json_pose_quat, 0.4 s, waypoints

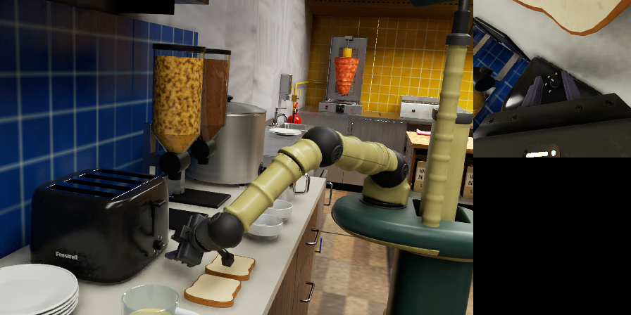R 556 440 41, 73 -48 -48, 0 71 -71, 38. Camera 125 1449 500, 26 -94 -20, -96 -28 6
{"arm": {"position": [0.556, 0.440, 0.041], "rotation": [0.369, -0.153, 0.846, -0.352], "gripper": 0.038}}

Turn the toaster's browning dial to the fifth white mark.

{"arm": {"position": [0.580, 0.440, 0.037], "gripper": 0.035}}
